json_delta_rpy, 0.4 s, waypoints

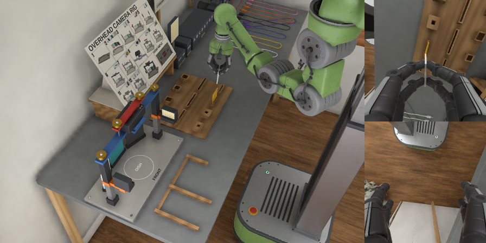R 85 -370 69, -1 0 -100, 98 17 0, 126, tips 18 -74 147, 18 74 147, -18 74 147, -18 -74 147. L 447 -42 172, 1 -1 -100, 97 22 1, 0, tips 18 7 146, 18 -6 147, -18 -6 146, -18 7 146. Base. Camera 83 1096 1133, 29 -61 -73, -90 -43 0

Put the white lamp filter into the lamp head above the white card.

{"right": {"position": {"x": -0.3, "y": 0.7, "z": 0.5}, "rotation": {"roll": -0.2, "pitch": 0.0, "yaw": 0.0}, "middle": {"middle_x": 0.0, "middle_y": -0.1, "middle_z": 0.0}, "ring": {"ring_x": 0.0, "ring_y": 0.1, "ring_z": 0.0}}, "left": {"position": {"x": -5.6, "y": 145.2, "z": 24.0}, "rotation": {"roll": 0.5, "pitch": 0.4, "yaw": 18.3}, "thumb": {"thumb_x": 0.0, "thumb_y": -13.3, "thumb_z": -7.0}, "index": {"index_x": 0.0, "index_y": 19.9, "index_z": -10.9}, "middle": {"middle_x": 0.0, "middle_y": 19.3, "middle_z": -10.4}, "ring": {"ring_x": 0.0, "ring_y": -18.9, "ring_z": -9.9}}, "base": {"forward": -0.1, "left": 0.1, "turn_left": 0.0}}
